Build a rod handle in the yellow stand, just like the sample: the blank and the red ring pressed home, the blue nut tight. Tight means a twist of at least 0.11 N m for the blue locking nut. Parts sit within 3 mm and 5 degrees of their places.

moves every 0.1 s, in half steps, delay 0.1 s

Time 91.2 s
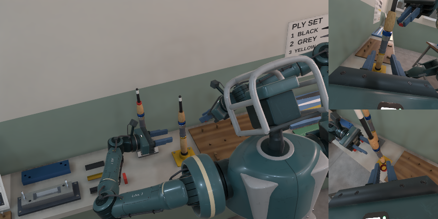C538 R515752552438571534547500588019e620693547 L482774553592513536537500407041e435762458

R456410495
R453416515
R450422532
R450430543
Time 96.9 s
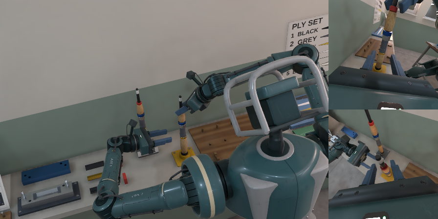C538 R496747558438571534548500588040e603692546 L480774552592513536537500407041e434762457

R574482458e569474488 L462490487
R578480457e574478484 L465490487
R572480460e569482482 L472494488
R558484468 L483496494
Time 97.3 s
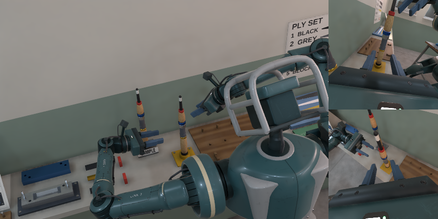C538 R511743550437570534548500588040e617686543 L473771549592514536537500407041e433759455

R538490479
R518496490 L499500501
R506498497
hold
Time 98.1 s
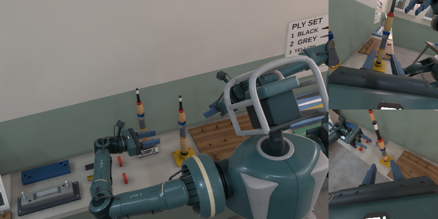C538 R521740545438571534548500588040e626685541 L470771548592514536537500407041e433758454

hold
hold
hold
hold
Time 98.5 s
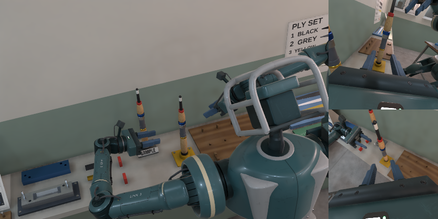C538 R521740545438571534548500588040e626685541 L470771548592514536537500407041e433758455

done
